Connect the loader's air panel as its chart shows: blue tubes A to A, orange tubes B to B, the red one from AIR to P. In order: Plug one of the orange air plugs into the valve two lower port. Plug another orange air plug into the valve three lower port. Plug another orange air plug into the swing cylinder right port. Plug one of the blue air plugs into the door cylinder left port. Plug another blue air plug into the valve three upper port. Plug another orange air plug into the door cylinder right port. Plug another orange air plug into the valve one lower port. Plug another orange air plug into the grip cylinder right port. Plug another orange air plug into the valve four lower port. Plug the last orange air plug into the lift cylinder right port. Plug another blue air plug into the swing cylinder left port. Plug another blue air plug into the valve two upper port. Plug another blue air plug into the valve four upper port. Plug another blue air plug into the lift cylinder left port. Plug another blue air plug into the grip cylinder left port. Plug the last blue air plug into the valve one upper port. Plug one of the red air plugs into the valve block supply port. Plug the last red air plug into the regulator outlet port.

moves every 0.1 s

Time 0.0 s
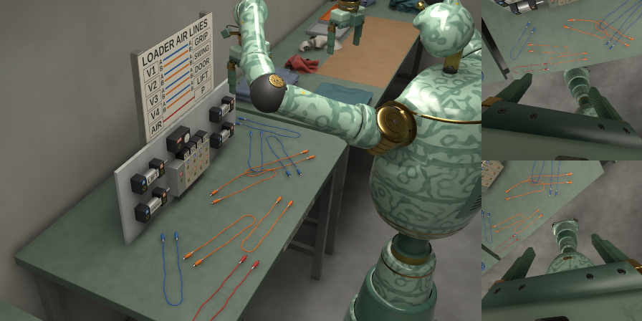C536 R584678648500600500579500561110e655635659 L507686594500600500578500562110e518656528

L501500500500500500492
L500505501502498502500
L499513504505495504492
R501499499 L497526507509490508500
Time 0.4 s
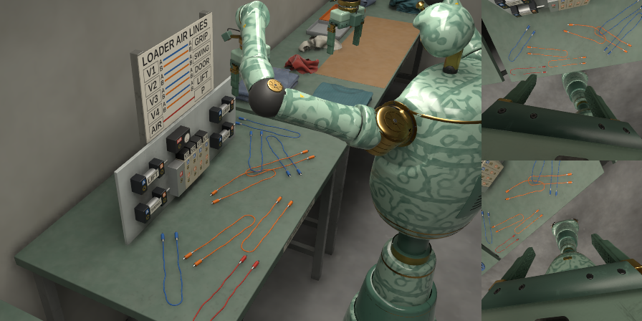C536 R584678648500600500579500561110e655635659 L507690596496600505575500566094e517659526

L495540510512485512492
L495549512514482516500
L495554514515480519492
L495553514514480519500
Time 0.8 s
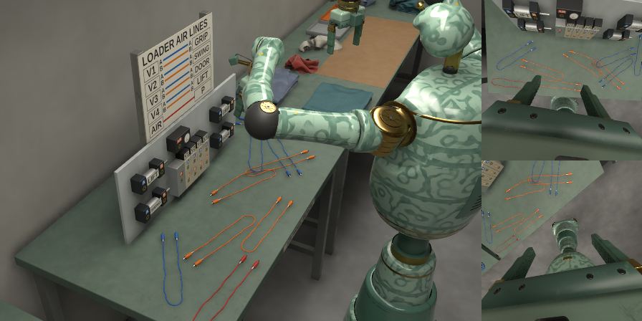C536 R584678648500600500579500561110e655635659 L504711601468593519554501584078e515670520

L496548513512482518492
L498537510509487515500
L499525507506491511492
L500514503503495506500
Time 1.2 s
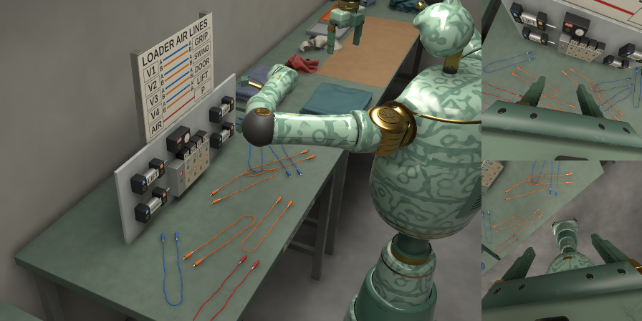C536 R584678648500600500579500561110e655635659 L503725605448583521538500593062e513677523

L500505501501498502492
hold
L501500499500500500492
hold
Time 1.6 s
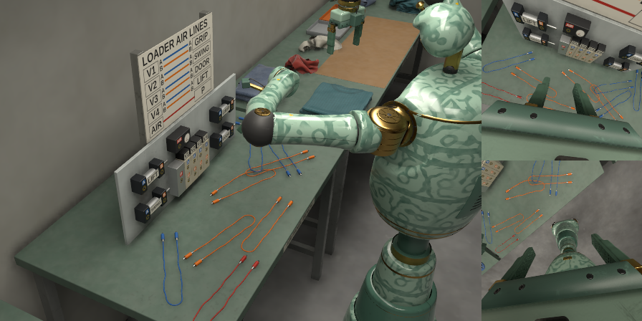C536 R584678648500600500579500561110e655635659 L503726605447582521537500593046e513677524

L500500500500500500492
hold
L501499500500500500492
hold
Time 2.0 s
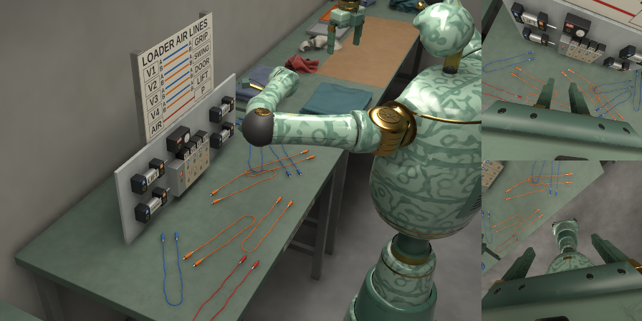C536 R584678648500600500579500561110e655635659 L503726605447582521537500593030e513678524

R500501498499500501500 L501499500500500500496
R498502495496501502500 L500500500
R496504492493501503500e501505505
R494505489490502504500e501506506
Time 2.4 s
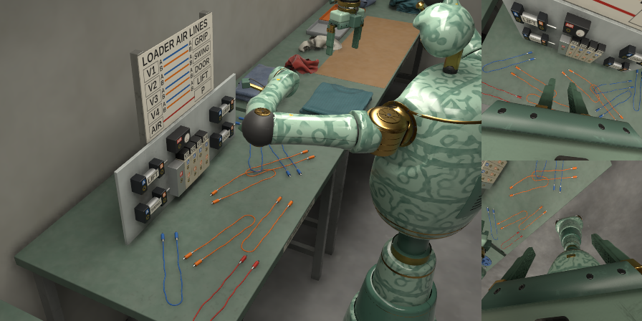C536 R582679646496600493579507560110e655636660 L503726605447582521537500593026e513678524

R492506484487503505500e502509509
R490505480483505506500e503512512
R489503476479507507500e504515514
R487500472475509508500e505518516
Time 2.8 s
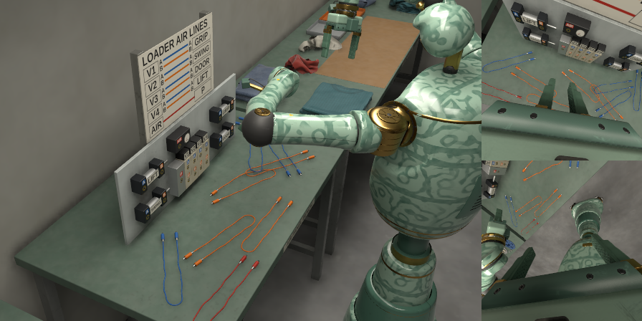C536 R577681637485594468582529548110e656641665 L503726605447582521537500593026e513678524

R486494470471511508500e506520517
R485487470467514506500e507522518
R484479472463517505500e508526519
R483471478459520503500e510528519
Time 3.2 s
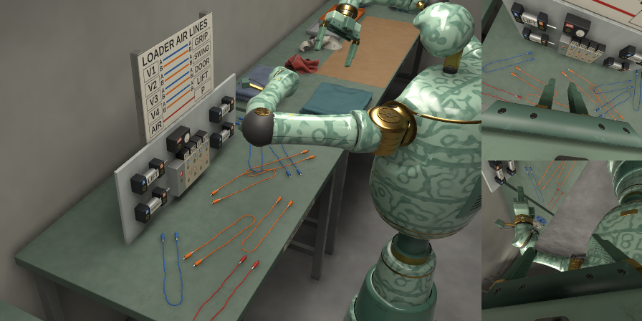C536 R570675625467566433585552509110e659650672 L503726605447582521537500593026e513677524

R482463487455522499500e512530518
R482457498450524496500e513532518
R481454512447525492500e516534517
R482456529444526488500e518536516
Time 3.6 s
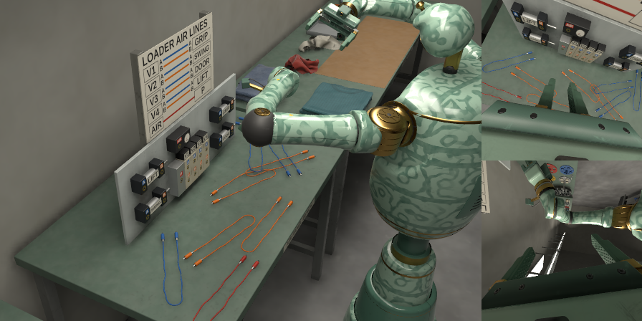C536 R562657626442514420580528447110e664662679 L503726605447582521537500593026e513678524

R483463545441525484500e519536514
R484473560439525481500
R486488572438523479500
R491505579436522477500
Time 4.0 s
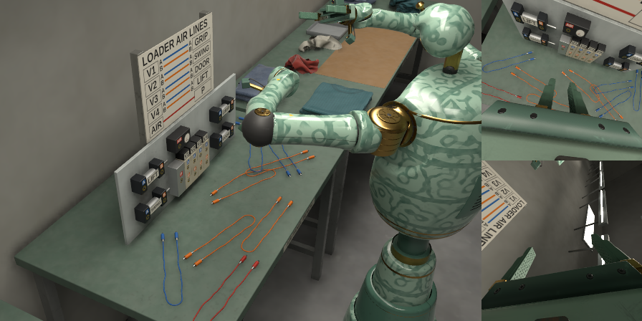C536 R556648653416474453553448433110e672676684 L503726605447582521537500593026e513678524

R496525580436520475500
R503543576437519474500
R509558568438518474500
R516570557440517474500e525529499
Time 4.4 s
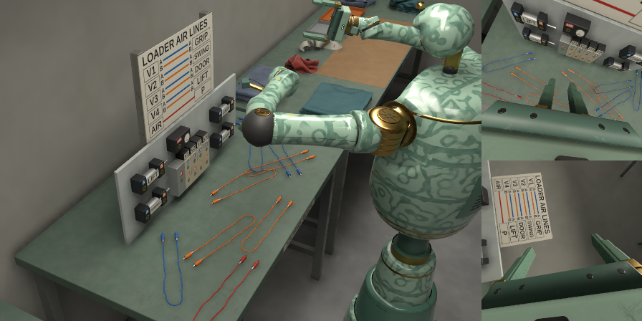C536 R559668684401487499513401500110e683689685 L503726605447582521537500593026e513678524

R523578544444515474500e525526498
R532576533447514475500e527525496
R542567525452515478500e529525494
R549556518457514480500e531522492
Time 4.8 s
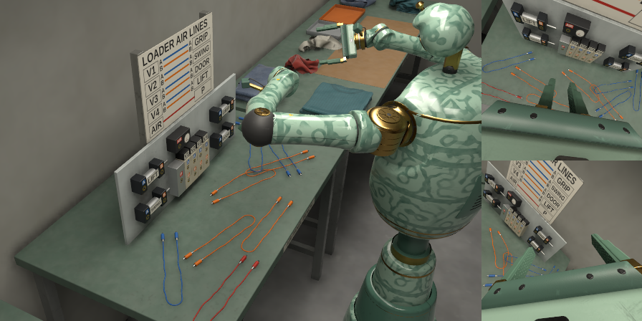C536 R574699697405527515491429569110e695700683 L503726605447582521537500593026e513678524

R552550511463512481500e532521490
R551543503468510483500e529516490
R548537497472508484500e527512490
R544531493476506485500e523508491
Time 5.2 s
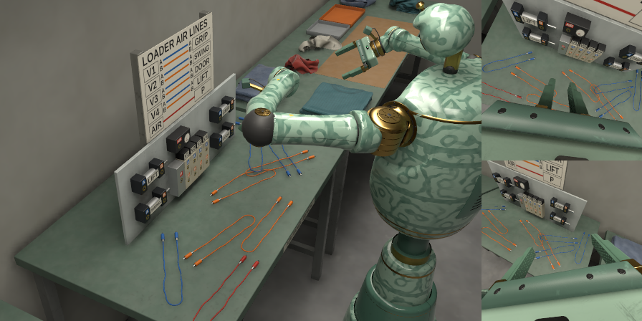C536 R595716698416554509491471595110e708708679 L503726605447582521537500593026e513678524

R540524490480504486500e520504492
R536519489484503488500e517504492
R530514490488502490500e514503493
R524511492491502492500e511502495
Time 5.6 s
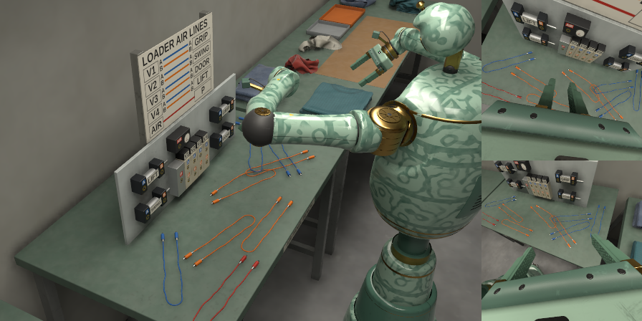C536 R609724693426567498492494600110e716709675 L503726605447582521537500593026e513677524

R517507494493501494500e507501497
R511503496496500496500e504500498
R505501498498500498500
hold
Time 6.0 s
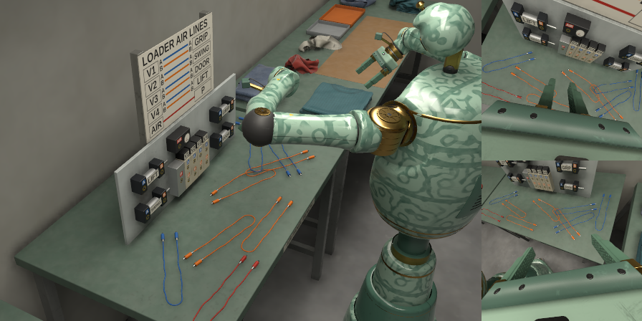C536 R613726691429571495493500600110e718710674 L503726605447582521537500593026e513677524

hold
hold
R500502500 L500501499
R500507500e501504501 L500506499e499511499
R500513500e501509502 L500513500e499522500
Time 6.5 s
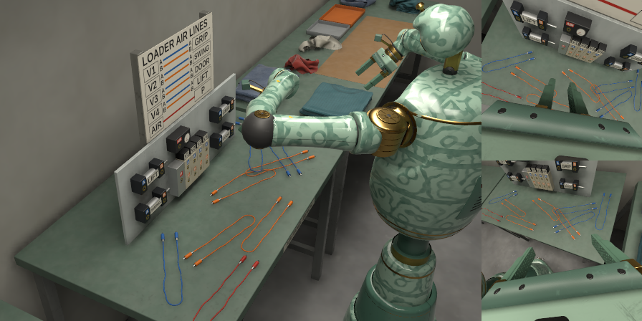C536 R613728691429571495493500600110e718710674 L503728605447582521537500593026e513679524

R500519500e502514502 L500520500e498528501
R500524500e502517502 L500524501e498529501
R500527500e502520501 L500527500e498531501
R500524499e501520502 L500524499e498529500
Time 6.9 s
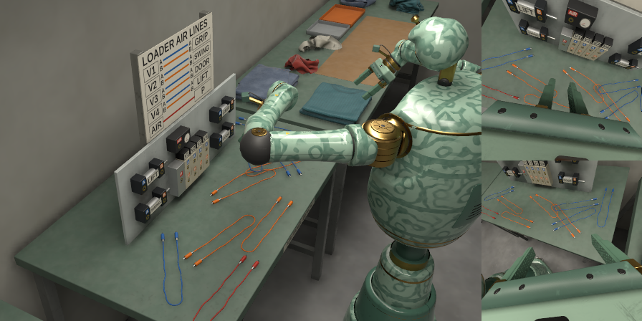C536 R613739692429571495493500600110e719718675 L503739605447582521537500593026e512692524

R500521499e501519502 L500521499e498526500
R501520500e500519502 L500520500e498525501
R501520501e500519502 L500521500e498525501
R500521500e500519503 L500521500e498525501
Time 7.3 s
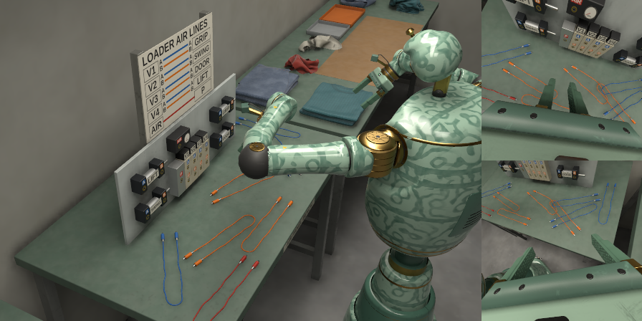C536 R613748692429571495493500600110e720726675 L503748605447582521537500593026e511703525

R500522499e500520503 L500522500e498526501
R500522499e500520503 L500522500e498527501
R500522500e501520503 L501522500e498527501
R500522500e501520503 L501522500e497527501
